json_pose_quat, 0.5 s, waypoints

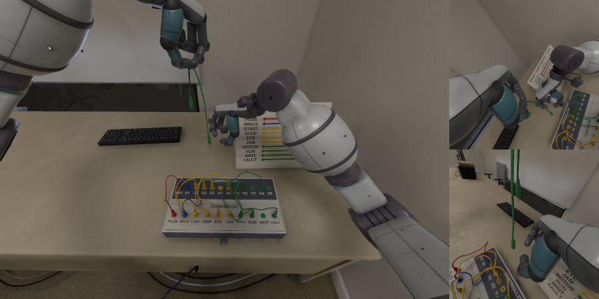R 654 20 246, -20 31 -93, 83 56 0, 12, tips 24 35 134, 26 82 136, 9 54 93. L 645 81 487, -1 0 -100, -82 58 1, 0, tips 24 -49 134, 28 -65 136, 9 -56 78. Base. Head 0 45. Camera 225 0 628, 71 0 -71, 0 -100 0
{"right": {"position": [0.654, 0.020, 0.246], "rotation": [0.164, -0.462, -0.867, -0.089], "gripper": 0.012, "thumb": [0.024, 0.035, 0.134], "index": [0.026, 0.082, 0.136], "middle": [0.009, 0.054, 0.093]}, "left": {"position": [0.645, 0.081, 0.487], "rotation": [0.004, 0.460, -0.888, -0.001], "gripper": 0.000, "thumb": [0.024, -0.049, 0.134], "index": [0.028, -0.065, 0.136], "middle": [0.009, -0.056, 0.078]}, "base": [0.000, 0.000, 0.000], "head": [-0.001, 0.787]}

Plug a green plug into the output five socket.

{"right": {"gripper": 0.013, "thumb": [0.024, 0.035, 0.133], "middle": [0.009, 0.054, 0.092]}, "left": {"thumb": [0.025, -0.054, 0.131], "index": [0.029, -0.061, 0.133]}, "base": [-0.011, 0.003, 0.000]}
